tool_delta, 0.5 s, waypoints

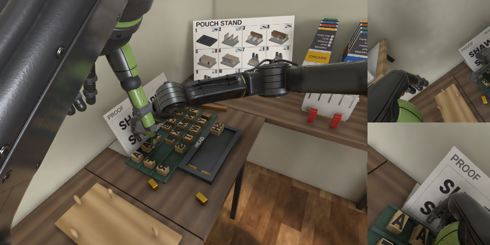R -154 472 481, -4 100 3, -85 -5 53, 24, tips 15 20 124, 15 74 125, 7 43 74, -10 40 66, -21 39 60. L -104 162 228, 0 100 0, 85 0 -52, 96, tips 15 12 123, 21 -106 124, 4 -106 125, -13 -107 122, -28 -104 102. Base. Camera 514, -4 64 77, 100 7 0

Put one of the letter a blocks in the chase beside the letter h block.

R500500511500500502487t500508499i501493499m500500499r500500500l501501499 L501500500500500500500 B500499500
